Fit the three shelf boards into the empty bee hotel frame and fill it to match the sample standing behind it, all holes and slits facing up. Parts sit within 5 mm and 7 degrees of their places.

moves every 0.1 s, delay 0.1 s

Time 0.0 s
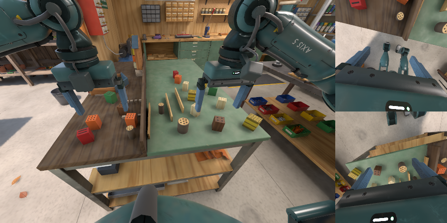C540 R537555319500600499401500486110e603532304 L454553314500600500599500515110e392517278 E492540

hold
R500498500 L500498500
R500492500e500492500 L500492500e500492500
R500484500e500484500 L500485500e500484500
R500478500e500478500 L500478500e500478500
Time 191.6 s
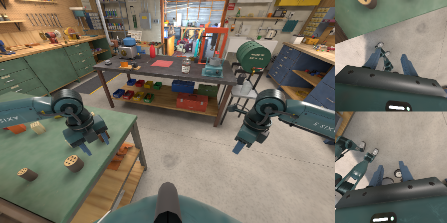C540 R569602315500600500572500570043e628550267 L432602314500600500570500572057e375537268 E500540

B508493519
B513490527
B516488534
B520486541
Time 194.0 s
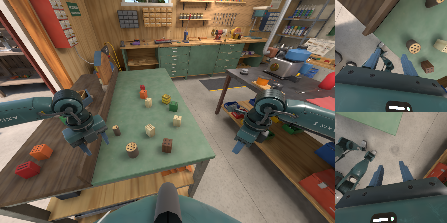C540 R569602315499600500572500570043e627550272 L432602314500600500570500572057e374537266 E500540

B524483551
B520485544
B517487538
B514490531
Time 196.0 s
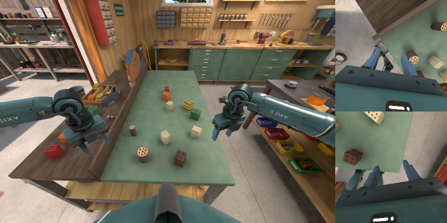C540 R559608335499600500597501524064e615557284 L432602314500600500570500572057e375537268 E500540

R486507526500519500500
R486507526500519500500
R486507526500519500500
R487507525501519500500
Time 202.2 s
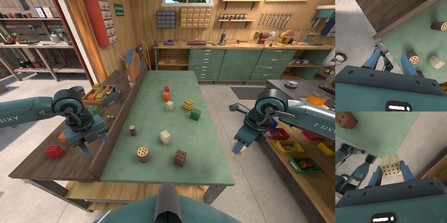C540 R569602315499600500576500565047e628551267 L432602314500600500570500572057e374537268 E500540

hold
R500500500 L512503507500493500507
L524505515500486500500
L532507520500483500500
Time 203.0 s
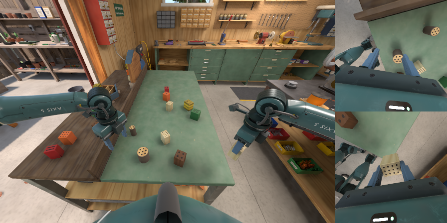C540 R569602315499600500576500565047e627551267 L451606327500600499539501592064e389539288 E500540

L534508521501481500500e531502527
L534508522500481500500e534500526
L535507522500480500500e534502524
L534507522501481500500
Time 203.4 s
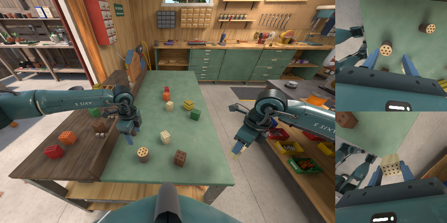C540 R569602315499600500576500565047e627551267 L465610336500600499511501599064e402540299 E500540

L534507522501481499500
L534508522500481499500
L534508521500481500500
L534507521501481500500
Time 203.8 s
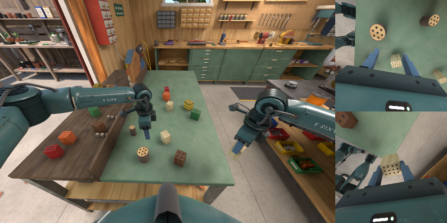C540 R569602315499600500576500565047e628551267 L479613345500600499484501599064e418543306 E500540

L533507521501481500500
L530507519500481500500
L526507516500482500500
L521511513501486499500
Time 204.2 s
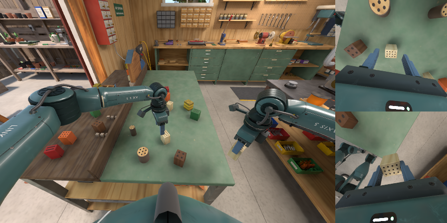C540 R569602315499600500576500565047e627551267 L491616353500600499457501590064e434546310 E500540

L517516511501491499500
L511523508
L506526505
L502517502
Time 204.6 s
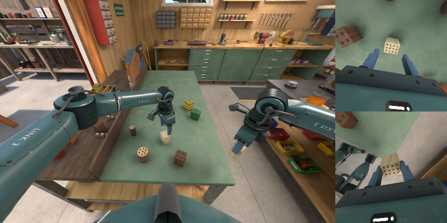C540 R569602315499600500576500565047e627551267 L496625357500600499450501587064e442552310 E500540

hold
L500500500
hold
L499501500
L496505499500499500500
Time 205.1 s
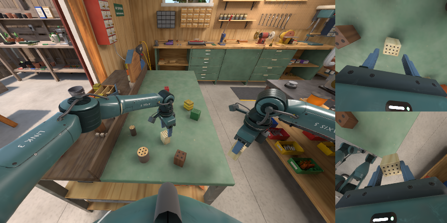C540 R569602315499600500576500565047e627551267 L497626357500600500450500587064e442552310 E500540

L494510497500498501500
L495515497
L498517499
L500515500
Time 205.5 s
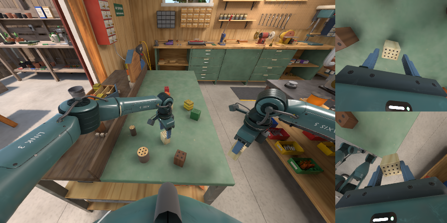C540 R569602315499600500576500565047e628551267 L495631356499600500449500586064e442555309 E500540

L500511500
L500506500
hold
hold
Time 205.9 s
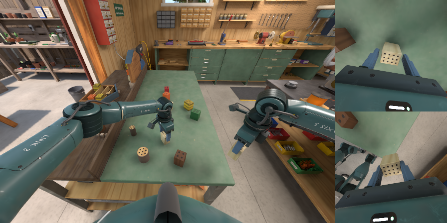C540 R569602315499600500576500565047e628551267 L495635356499600500449500586064e442557309 E500540

L500500500500500499460
L500500500500500499460
L500500500500500500460
L500499500500500500460
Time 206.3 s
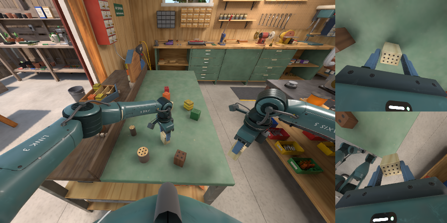C540 R569602315499600500576500565047e628551267 L495635356500600500449500586049e442557309 E500540

L500499500500500500490
L500500500500500500490
L500499500500500500490
L500493500
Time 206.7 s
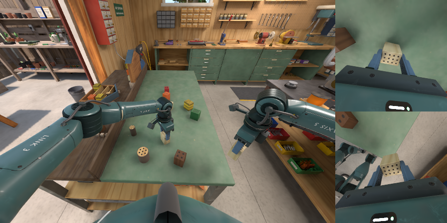C540 R569602315499600500576500565047e628551267 L495635356500600500449500586047e442557309 E500540

L500484500
L500473500
L500465500
L500460500
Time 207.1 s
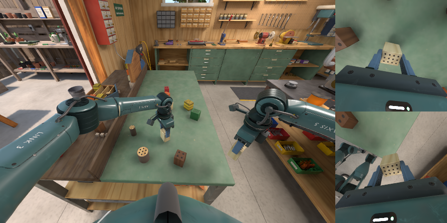C540 R569602315499600500576500565047e628551267 L495625356500600500449500586047e440551310 E500540

L498458499
L492460495
L483466489
L471477481
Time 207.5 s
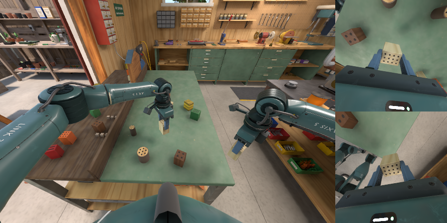C540 R569602315499600500576501565047e627551267 L492609354500600500449500586047e432543310 E500540

L461487475
L457495473
L455498472
L456498472500500501500
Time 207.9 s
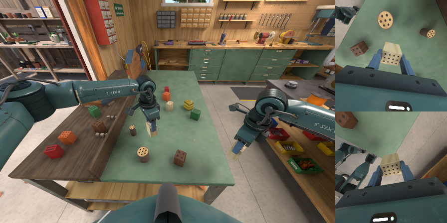C540 R569602315499600500576501565047e628551267 L475605343501600500449500586047e412540304 E500540

L456498472e456492476
R500500500500500499500 L456498472
L456498471
L455497471
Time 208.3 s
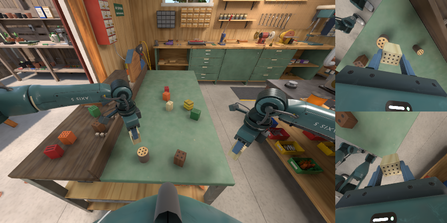C540 R569602315500600500576500565047e627551267 L457603331500600501449499586047e394537292 E500540

L456497472
L456498473
L458498474
L465498478
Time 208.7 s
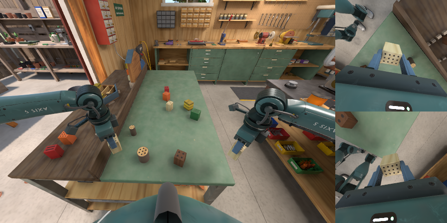C540 R569602315500600500576500565047e627551267 L439602319500600501449500586047e379537275 E500540

L474498483
L486499491
hold
L500500500
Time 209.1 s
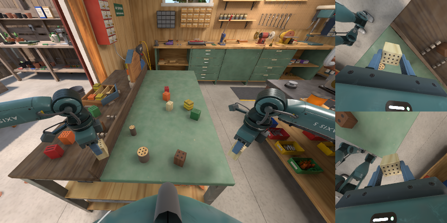C540 R570602315500600500576500565047e627551267 L432602314500600500449500586047e374538268 E500540

hold
hold
B500502504
B501505511
B502508520
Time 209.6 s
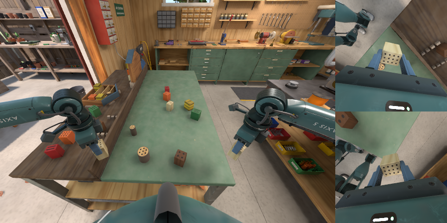C540 R569602315500600500576500565047e627551267 L432601314500600500449500586047e374538268 E500540

B503511529
B503514536
B504518544
B504521551
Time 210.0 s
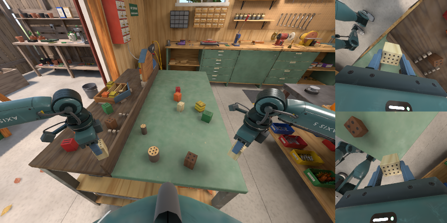C540 R569602315500600500576500565047e627551267 L432601314500600500449500586047e374538268 E500540

B504523558
B504526564
B505528569
B506530575
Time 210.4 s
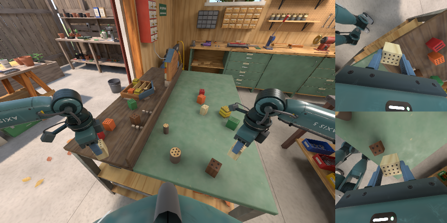C540 R569602315500600500576500565047e627551267 L432601314500600500449500586047e374538268 E500540

B506531578
B505532581
B505534584
B506534585
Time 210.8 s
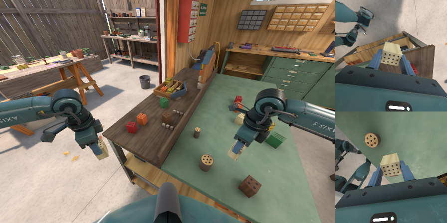C540 R569602315500600500576500565047e627551267 L432602314500600500449500586047e374538268 E500540

B506534585
B506534586
B505534584
B505533582
